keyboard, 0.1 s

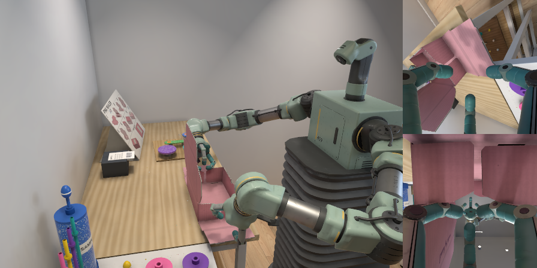R 8 583 1068, 19 38 -90, 89 -46 -1, 24, tips 0 -20 133, 18 9 133, -18 10 132. L 87 567 714, -12 80 59, 16 60 -78, 55, tips 0 35 137, 31 -18 137, -31 -17 137. Base. Camera 677, 0 38 93, 100 1 0

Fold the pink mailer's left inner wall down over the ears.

R> z10 L> f3 s2 x1
